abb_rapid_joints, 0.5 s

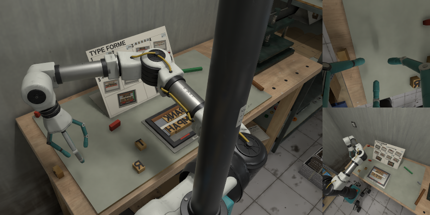R joints 102 12 -95 78 -78 102 15, 495 32 84, -16 -19 -97, -62 -75 25, 61, tips 0 -37 200, 32 19 199, -32 19 200. Torso joints 311. Base. Camera -117 242 854, 53 -52 -67, -66 -75 5
MoveAbsJ [101.9,11.7,-95.1,77.6,-77.9,102.1,15.4], vmax, fine, tool0;
g_MoveTo 61.4;
Set_thumb [0.0,-37.0,199.8];
Set_index [32.0,18.5,199.1];
Set_middle [-32.4,18.6,200.1];
Set_torso [310.5];
Set_base [0.0,0.0,0.0];

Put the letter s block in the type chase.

MoveAbsJ [103.2,-5.2,-102.2,60.9,-78.4,105.4,-7.8], vmax, fine, tool0;
g_MoveTo 61.6;
Set_thumb [0.0,-36.9,199.3];
Set_index [31.6,19.2,199.1];
Set_middle [-32.5,18.4,200.3];
Set_torso [316.4];
Set_base [0.0,-0.1,0.0];
